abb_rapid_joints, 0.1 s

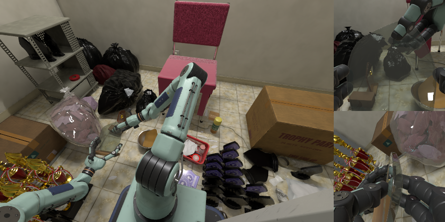R joints 104 47 44 120 42 42 -22, 442 -484 353, 80 47 -39, 1 -64 -77, 4, tips 0 -11 176, 15 16 178, -15 14 177. L joints -29 90 2 85 99 70 -108, 469 -407 299, 2 -99 -11, -100 -2 -2, 132, tips 0 81 177, 15 -74 179, -15 -72 178. Torso joints 9. Camera -10 -77 1094, 17 -65 -74, -97 -26 0
T_ROB_R: MoveAbsJ [103.6,46.9,44.3,119.6,41.6,41.9,-22.4], vmax, fine, tool0;
T_ROB_R: g_MoveTo 3.7;
T_ROB_R: Set_thumb [0.0,-10.9,175.9];
T_ROB_R: Set_index [15.2,16.2,177.5];
T_ROB_R: Set_middle [-15.2,14.4,177.5];
T_ROB_L: MoveAbsJ [-28.5,90.3,2.2,85.5,99.3,69.9,-108.0], vmax, fine, tool0;
T_ROB_L: g_MoveTo 131.9;
T_ROB_L: Set_thumb [0.0,81.5,176.7];
T_ROB_L: Set_index [15.2,-74.0,179.0];
T_ROB_L: Set_middle [-15.2,-71.9,178.4];
Set_torso [9.2];

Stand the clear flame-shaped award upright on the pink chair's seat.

T_ROB_R: MoveAbsJ [103.6,46.9,44.3,119.6,41.5,42.0,-22.4], vmax, fine, tool0;
T_ROB_R: g_MoveTo 0.0;
T_ROB_R: Set_thumb [0.0,15.1,161.7];
T_ROB_R: Set_index [15.2,-4.7,168.6];
T_ROB_R: Set_middle [-15.2,-5.4,168.6];
T_ROB_L: MoveAbsJ [-28.5,90.2,2.2,85.5,99.0,70.0,-107.8], vmax, fine, tool0;
T_ROB_L: g_MoveTo 132.7;
T_ROB_L: Set_thumb [0.0,81.8,177.0];
T_ROB_L: Set_index [15.2,-74.6,179.3];
T_ROB_L: Set_middle [-15.2,-72.0,178.9];
